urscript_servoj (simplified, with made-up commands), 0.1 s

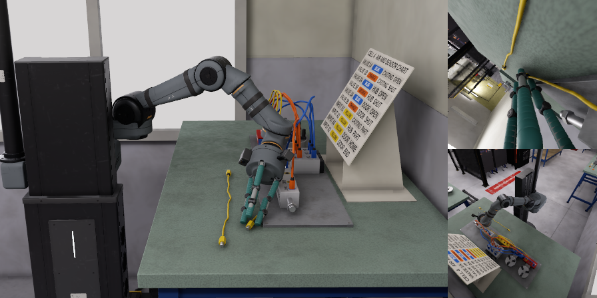R joints 88 23 57 80 -90 79 -161, -328 -487 883, -80 29 -53, 50 -17 -85, 27. Torso joints 684. Base. Camera -1587 -400 1444, 96 -2 -29, -2 -100 -1
servoj([1.5382, 0.3941, 0.9993, 1.3983, -1.5650, 1.3718, -2.8020])
rq_move(200)
set_torso([0.684])
set_base([0.000, 0.000, 0.0000])

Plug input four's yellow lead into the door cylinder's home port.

servoj([1.5448, 0.3911, 1.0037, 1.3843, -1.5460, 1.3574, -2.8091])
set_base([0.000, 0.000, 0.0001])
